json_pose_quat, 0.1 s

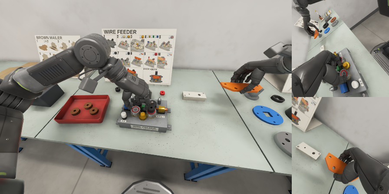R 545 -322 119, -1 9 -100, 100 5 0, 47, tips 15 16 124, 21 78 126, 4 78 126, -12 77 122, -27 74 109. L 398 83 99, -1 7 -100, -9 99 7, 25, tips 15 -19 124, 15 -75 125, 6 -44 74, -10 -40 66, -21 -39 60. Base. Head 8 35. Camera 169 12 395, 69 11 -71, 14 -99 -3
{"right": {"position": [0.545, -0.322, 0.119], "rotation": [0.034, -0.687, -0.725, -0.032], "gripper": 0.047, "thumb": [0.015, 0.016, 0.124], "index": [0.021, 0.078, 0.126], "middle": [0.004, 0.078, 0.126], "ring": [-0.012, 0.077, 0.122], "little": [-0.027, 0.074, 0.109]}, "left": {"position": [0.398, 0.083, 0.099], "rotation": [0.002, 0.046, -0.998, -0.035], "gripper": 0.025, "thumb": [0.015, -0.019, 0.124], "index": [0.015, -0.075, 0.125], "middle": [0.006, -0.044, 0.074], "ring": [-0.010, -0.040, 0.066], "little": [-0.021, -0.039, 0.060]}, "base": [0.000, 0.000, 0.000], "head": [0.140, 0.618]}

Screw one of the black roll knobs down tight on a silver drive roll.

{"right": {"gripper": 0.032, "thumb": [0.016, 0.037, 0.120], "index": [0.021, 0.067, 0.124], "middle": [0.004, 0.070, 0.124], "ring": [-0.012, 0.074, 0.121], "little": [-0.027, 0.073, 0.109]}, "left": {"position": [0.422, 0.067, 0.099], "rotation": [0.002, 0.045, -0.998, -0.036], "index": [0.015, -0.074, 0.125], "little": [-0.021, -0.039, 0.059]}}
